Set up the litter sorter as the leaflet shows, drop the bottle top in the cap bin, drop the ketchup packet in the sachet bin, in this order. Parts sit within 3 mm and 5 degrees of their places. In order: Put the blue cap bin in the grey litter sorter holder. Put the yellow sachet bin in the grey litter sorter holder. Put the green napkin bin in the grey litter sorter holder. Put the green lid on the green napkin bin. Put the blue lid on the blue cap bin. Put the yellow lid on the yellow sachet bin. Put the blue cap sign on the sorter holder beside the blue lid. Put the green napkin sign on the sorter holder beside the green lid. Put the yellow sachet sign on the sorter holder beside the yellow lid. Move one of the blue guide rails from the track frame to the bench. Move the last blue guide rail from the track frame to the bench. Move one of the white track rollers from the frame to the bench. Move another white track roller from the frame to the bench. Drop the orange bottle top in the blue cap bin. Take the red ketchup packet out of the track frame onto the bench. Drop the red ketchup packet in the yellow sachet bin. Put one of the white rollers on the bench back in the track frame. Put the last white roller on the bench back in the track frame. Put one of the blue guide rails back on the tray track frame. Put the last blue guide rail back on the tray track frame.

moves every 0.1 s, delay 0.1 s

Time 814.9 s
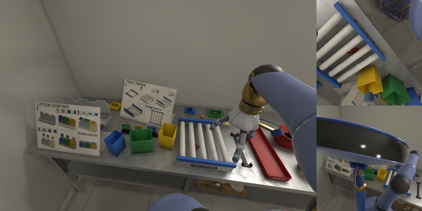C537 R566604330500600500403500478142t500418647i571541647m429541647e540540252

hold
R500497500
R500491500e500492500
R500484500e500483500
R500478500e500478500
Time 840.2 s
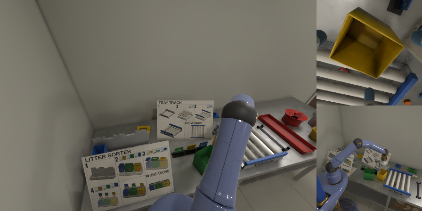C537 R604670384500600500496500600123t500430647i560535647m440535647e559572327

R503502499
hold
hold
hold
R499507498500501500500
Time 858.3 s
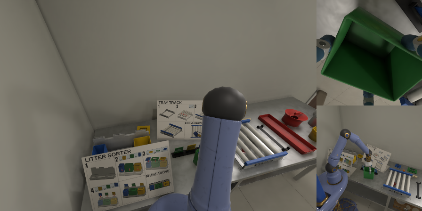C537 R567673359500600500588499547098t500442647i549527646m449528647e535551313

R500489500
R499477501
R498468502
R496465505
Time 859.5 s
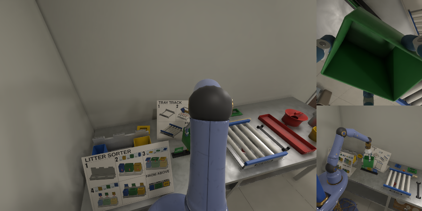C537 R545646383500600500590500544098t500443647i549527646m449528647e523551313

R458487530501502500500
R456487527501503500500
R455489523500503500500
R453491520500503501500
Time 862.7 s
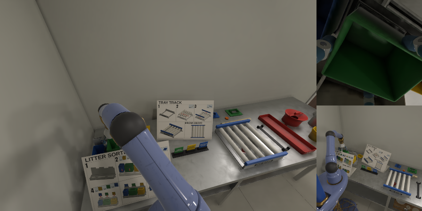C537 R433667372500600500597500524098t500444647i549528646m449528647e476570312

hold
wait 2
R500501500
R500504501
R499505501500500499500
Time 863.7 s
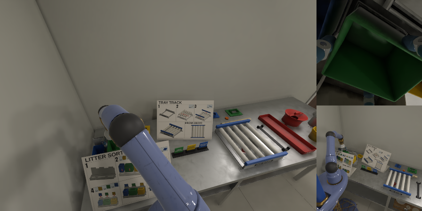C537 R433670372500600500597500524098t500444647i549528646m449529647e475571312

R500505500
R500505500
R500504500
R500504500
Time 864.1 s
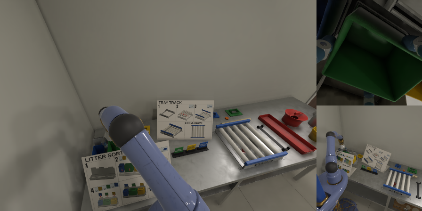C537 R433673372500600500597500524098t500444647i549528646m449529647e474572313

R500504500t499508500m524493498
R500504499
R500504499
R500504500
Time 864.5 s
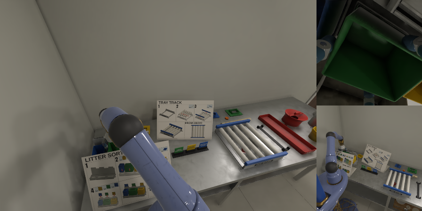C537 R433675372500600500597500524098t500444647i549528646m449529647e474573313

R501504500
R501505500
R500505500
R500505500
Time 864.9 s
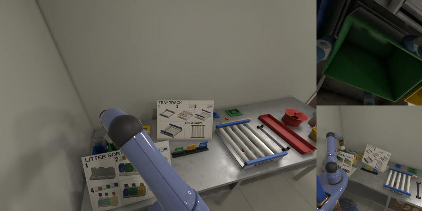C537 R433677372500600500597500524098t500444647i549528646m449529647e473574314

R500504500t499508500i478494498
R500504500t499508500
R500504500t499508500
R501504500t499507500
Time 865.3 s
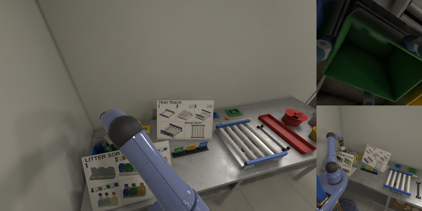C537 R433679372500600500597500524098t500444647i549528646m449529647e473575314

R500499500t499507500
Rt499507500m524494498
Rt499507500
Rt499507500
Rt499507500
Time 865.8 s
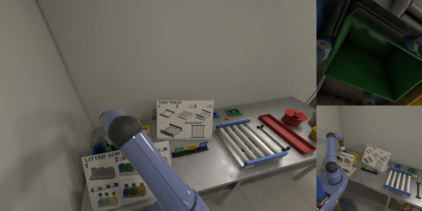C537 R433679372500600500597500524101t500443647i550529646m448530646e473575314

Rt499507500
R500500500t499506500i483494499m518493499
Rt500502500i493498500m507498500
Rt500499500i501500500m500501500
Rt500499500i501501500m499501500
Rt500498500i502501500m499501500
Rt500497500i502501500m499501500
Rt500497500i503502500m498502500
Ri504502500
hold
Rm501500500
Ri504502499m501499500
R501498501
R501494501i505502499
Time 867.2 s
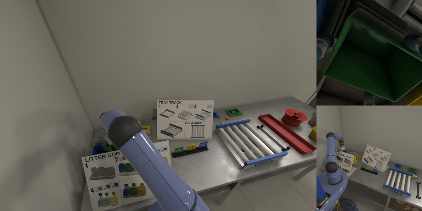C537 R433679372500600500597500524106t500439647i551530647m446531646e473575314

R501487501
R500479502
R500469503i506502499
R501462503
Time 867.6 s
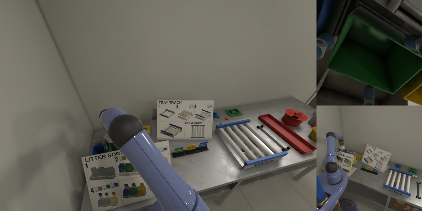C537 R433672372500600500597500523106t500439647i551531647m446531647e475572313

R508463502501500500500t500499500i504501499
R517469501t500502499i497499500m502499500
R528475503502501501500t500508499i491495500m507496500
R538480505503501501500t500511500i488493501m511494500
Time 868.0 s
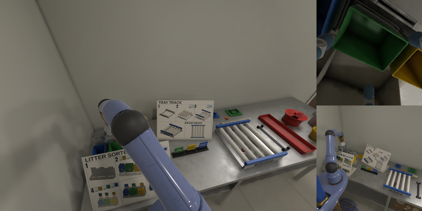C537 R440656374499600502597500523104t500442646i554531646m448530646e481563309

R543484506503501501500i488493501m511494500
R541487505503501500500t500505500i490495500m505498500
R535489504503501500500t500503500i495498500m505498500
R528491503502501500500t500503500i497498500m503498500
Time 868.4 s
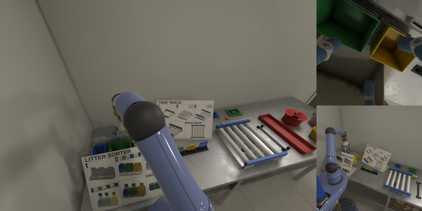C537 R456651376498600507598500522083t500450647i542524647m457525646e491554304

R517495502t500498500i495497500m506496500
Rt500503500i489494499m511493499
Rt500501500i499499500m501499500
Rt500503500i503501500m498502500
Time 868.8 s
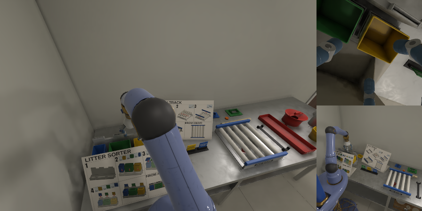C537 R462649376498600508598500521070t500452647i535520646m465520646e493553304

hold
Ri503502500m497502500 B500498500
B500493500
B501488500
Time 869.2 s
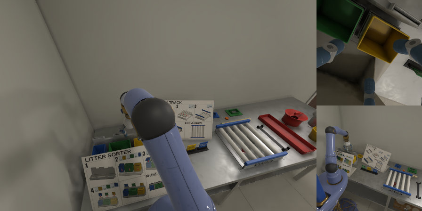C537 R462649376498600508598500521075t500454647i540523646m461523646e494553304

B501483500
B501478500
B501473500
B501468500
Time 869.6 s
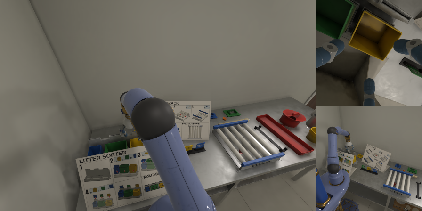C537 R462649376498600508598500521076t500454647i540523646m461523646e493553304

B501463500
B502459500
B502455499
B502451499
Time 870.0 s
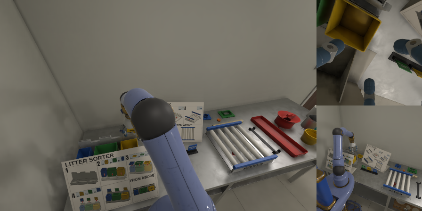C537 R462649376498600508598500521076t500454647i540523646m461523646e496553305

B502448500
B503445500
B503442500
B503439500
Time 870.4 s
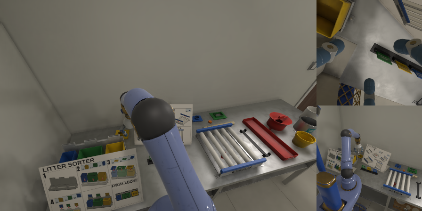C537 R462649376498600508598500521076t500454647i540523646m461523646e496553305

B502437500
B502436500
B503435499
B503434499
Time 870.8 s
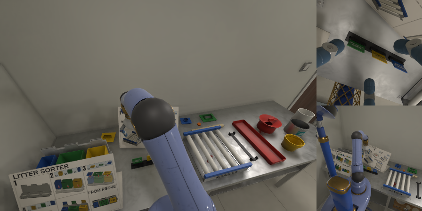C537 R461649376498600508598500521076t500454647i540523646m461523646e497553305

B503433500
B503433500
B503434500
B503435500
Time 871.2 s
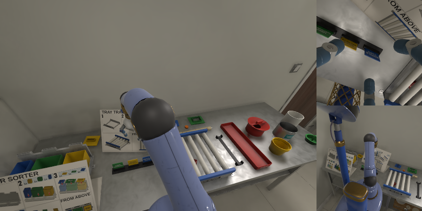C537 R461649376498600508598500521076t500454647i540523646m461523646e493553304

B503436500
B502438499
B502441499
B503443500
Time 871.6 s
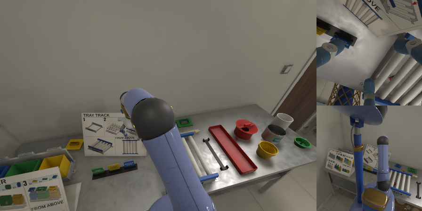C537 R461649376498600508598500521076t500454647i540523646m461523646e496553305

B503445500
B502448500
B502452500
B502456500
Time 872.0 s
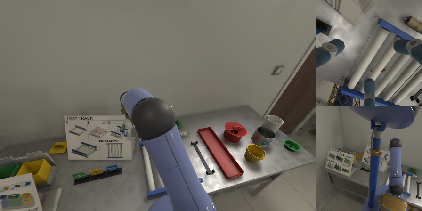C537 R461649376498600508598500521076t500454647i540523646m461523646e495553305

B501461500
B501465499
B501469499
B501474500
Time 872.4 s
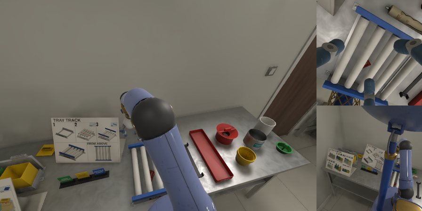C537 R461649376498600508598500521076t500454647i540523646m461523646e494553304

B501479500
B501484500
B501489500
hold
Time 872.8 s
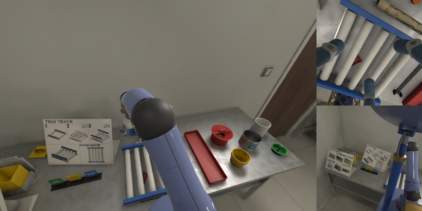C537 R461649376498600508598500521076t500454647i540523646m461523646e493553304

hold
hold
hold
R502500502
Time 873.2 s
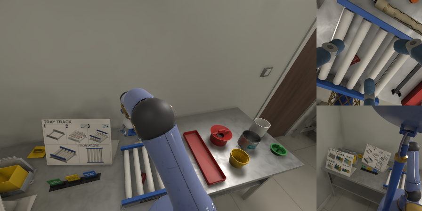C537 R461649376498600508598500521076t500454647i540523646m461523646e493553304

R505504509
R510509519501500500500
R517514530
R522518536502500501500
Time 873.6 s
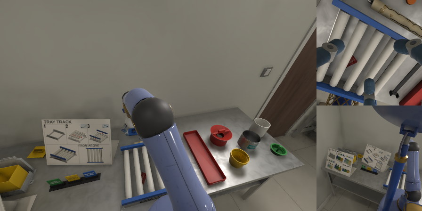C537 R465652382498600509598500521076t500454647i540523646m461523646e493556310

R524519540
R524519541502501501500
R524519541503501501500
R525520541
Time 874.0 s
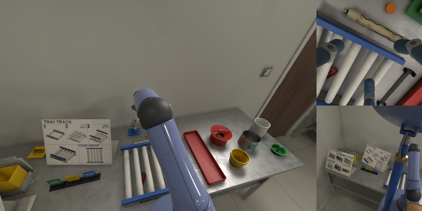C537 R475660399497599510598501520076t500454647i540523646m460523646e495566323

R524520541503500500500
R523521542503501500500
R522522542503501501500
R522524542
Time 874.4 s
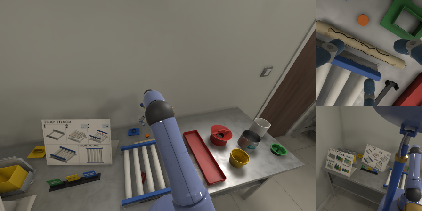C537 R485669417497599513598500520076t500454647i540523646m460523646e499580336

R522527539503500501500
R520530536
R516530528
R512528521502500500500
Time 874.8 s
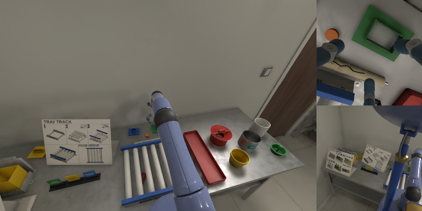C537 R494682433496599515598501520076t500454647i540523646m460523646e506601347

R506522513
R502517506
R500510503
R500504502
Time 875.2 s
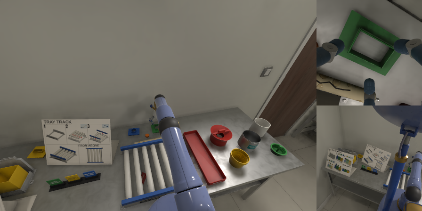C537 R497691438496599516598500520076t500454647i540523646m460523646e508611349

hold
R500500500
hold
hold
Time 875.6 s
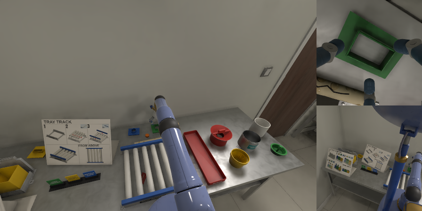C537 R497691438496599516598500520076t500454647i540523646m460523646e508611350

R499507499501500500500
R499514499
R499516500
R500515500
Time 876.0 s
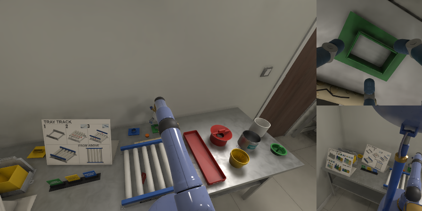C537 R496695438496598517598500520076t500454647i540523646m460523646e508613350

R500513500
R500510500t500503500i498499500m502498500
R500506501t500505500i496498500m504497500
R500504500t500505500
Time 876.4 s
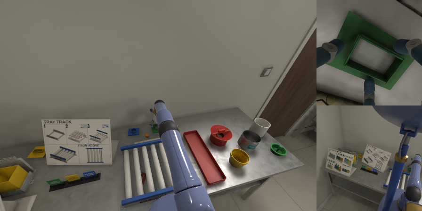C537 R496700438496598517598500520074t500455647i539523646m461522646e508617350

Rt500502500
Rt500506499i492495499m508495499
Rt500509498i489494498m511494498
Rt500512497i485491496m515491496
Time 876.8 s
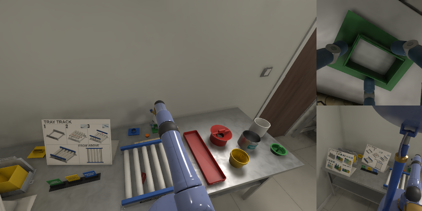C537 R496701438497598517598500520061t500461646i533519646m467519646e508617350

Rt500511497i487492496m514492496
Rt500512497i486492496m515492496
hold
Ri487495497
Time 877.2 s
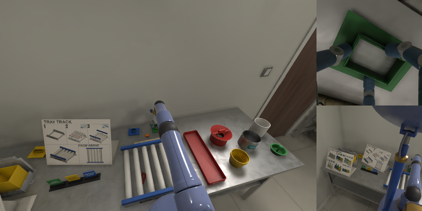C537 R496701438497598517598500520052t500465645i529515645m470517645e508617350

Rt500510498i487496497
R500498500
R500495500
R500492500
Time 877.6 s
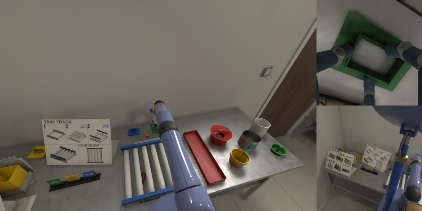C537 R496700438497598517598500520051t500467646i529516646m470517645e508616350

R500489500
R500488500
R500488500
R500493500i486496496m514492496
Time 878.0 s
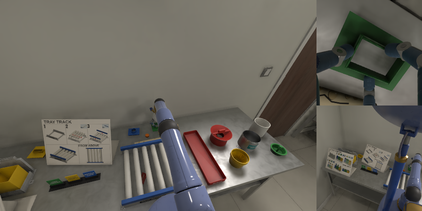C537 R496695439496598517598500520051t500467646i529516646m470517645e508613350

hold
R501499500
hold
hold
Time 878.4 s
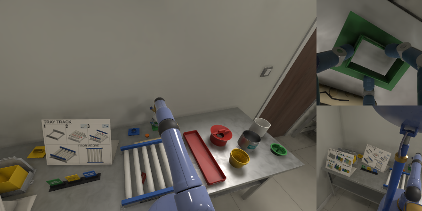C537 R496695439496598517598500520051t500468646i528516646m470517646e508612350

Ri486496495m516492495
R499494497
R498483492
R496473483
R495469470500500501500
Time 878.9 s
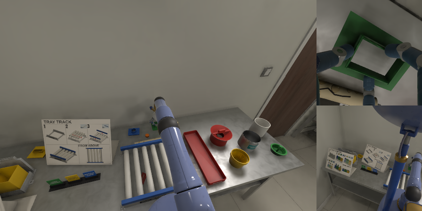C537 R496690436496598518598500520050t500468646i528516646m470517646e506601347

R493469460501500501500
R489470454
R485472452t500507498i485497495m516494495
R482474452500500500500
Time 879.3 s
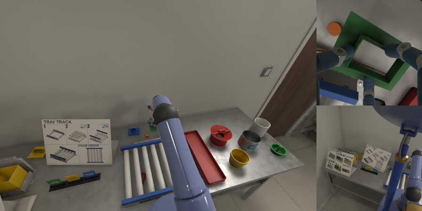C537 R491676416495598520598501520050t500468646i528517646m470517646e501575333

R480475453
R477475455m517494495
R473476457500500499500t500506498
R469478459500500500500
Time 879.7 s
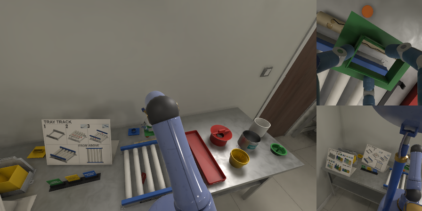C537 R482667399495598521598501520050t500468646i528517646m470517646e497559317

R465479461500500500500
R462480464500500500500
R459480467
R459480471500500500500m517495495
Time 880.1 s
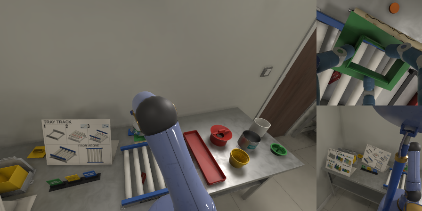C537 R467658383494597522598501520050t500468645i528517646m470517646e493552303

R457480474
R454480475501499500500t500505499
R452481478
R453482483
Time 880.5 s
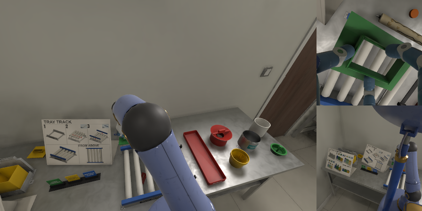C537 R447649371494597524598501521050t500469646i528517646m470517646e488551294

R457485488500500501500m517495495
R464489491501500501500m518495495
R477493494i484496495
R490497497t500504499
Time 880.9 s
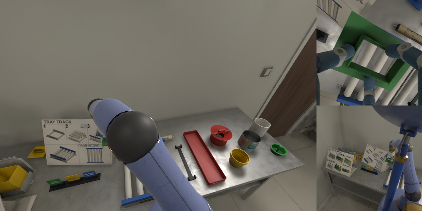C537 R430643366494597524598501521050t500469646i529517646m470518646e482554292

hold
hold
hold
B500502500
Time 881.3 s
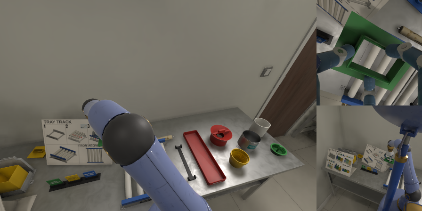C537 R429643366494597524598501521050t500469646i529517646m470518646e482554292

B500505500
B499509500
B499513500
Rt500503499i483497494 B499516500
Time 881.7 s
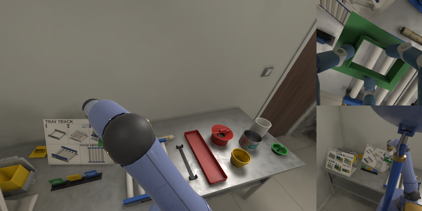C537 R429643366493597524598502521050t500469646i529517646m470518646e482554292

B499520500
Rm517495495 B499524500
B499527501
B499530501
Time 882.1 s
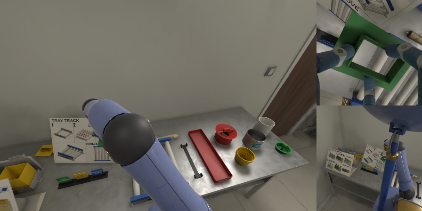C537 R429643366493597524598501521050t500468646i529518646m470518646e484554292

B498533500
Rm518496495 B498536500
B498539501
B498541501
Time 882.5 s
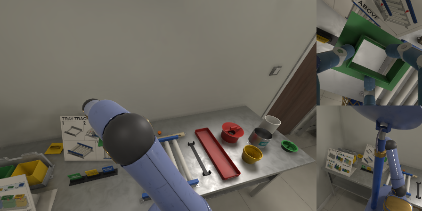C537 R429643366493597524598502521050t500469646i529518646m470518646e482554292

Rm517496495 B498543500
B498545500
B497546500
B497547501
